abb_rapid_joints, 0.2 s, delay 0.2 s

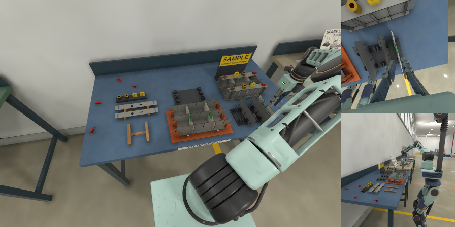R joints 70 62 28 59 -27 65 -43, 389 -542 116, 0 0 -100, -1 -100 0, 20. Torso joints 401. Base. Camera -8 120 728, 58 -12 -81, -20 -98 0
MoveAbsJ [69.8,62.0,28.2,59.2,-27.2,64.8,-42.6], vmax, fine, tool0;
g_MoveTo 20.0;
Set_torso [401.4];
Set_base [0.0,0.0,0.0];

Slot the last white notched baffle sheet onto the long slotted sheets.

MoveAbsJ [69.7,62.0,27.9,59.7,-27.4,63.9,-42.3], vmax, fine, tool0;
Set_base [-0.2,0.1,0.0];
